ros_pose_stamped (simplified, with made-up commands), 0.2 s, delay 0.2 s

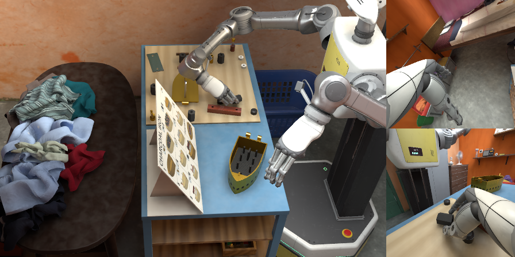R 456 -143 30, -65 -12 -75, -40 90 20, 21, tips 14 24 134, 17 76 136, 7 47 80, -11 44 71. L 460 603 467, 0 0 -100, -77 -64 0, 104, tips 9 10 133, 25 -112 135, 7 -113 135, -11 -113 131. Base. Camera 797 1433 1446, -8 -70 -71, -100 8 3
right_pose: {position: {x: 0.4562, y: -0.1430, z: 0.0298}, orientation: {x: 0.226, y: -0.909, z: -0.020, w: 0.350}}
right_gripper: {position: 0.0207}
right_thumb: {thumb_x: 0.0143, thumb_y: 0.0245, thumb_z: 0.1342}
right_index: {index_x: 0.0166, index_y: 0.0762, index_z: 0.1358}
right_middle: {middle_x: 0.0070, middle_y: 0.0466, middle_z: 0.0804}
right_ring: {ring_x: -0.0109, ring_y: 0.0437, ring_z: 0.0711}
left_pose: {position: {x: 0.4597, y: 0.6026, z: 0.4669}, orientation: {x: 0.905, y: -0.425, z: -0.002, w: 0.000}}
left_gripper: {position: 0.1037}
left_thumb: {thumb_x: 0.0088, thumb_y: 0.0099, thumb_z: 0.1331}
left_index: {index_x: 0.0249, index_y: -0.1125, index_z: 0.1348}
left_middle: {middle_x: 0.0065, middle_y: -0.1126, middle_z: 0.1353}
left_ring: {ring_x: -0.0113, ring_y: -0.1132, ring_z: 0.1313}
base: {forward: 0.0000, left: 0.0000, turn_left: 0.000}

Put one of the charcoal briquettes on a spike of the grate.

right_pose: {position: {x: 0.4550, y: -0.1418, z: 0.0262}, orientation: {x: 0.228, y: -0.908, z: -0.026, w: 0.351}}
right_gripper: {position: 0.0118}
right_thumb: {thumb_x: 0.0151, thumb_y: 0.0288, thumb_z: 0.1342}
right_index: {index_x: 0.0161, index_y: 0.0705, index_z: 0.1355}
right_middle: {middle_x: 0.0070, middle_y: 0.0466, middle_z: 0.0805}
right_ring: {ring_x: -0.0109, ring_y: 0.0437, ring_z: 0.0712}
left_pose: {position: {x: 0.4601, y: 0.6028, z: 0.4669}, orientation: {x: 0.905, y: -0.425, z: -0.002, w: 0.000}}
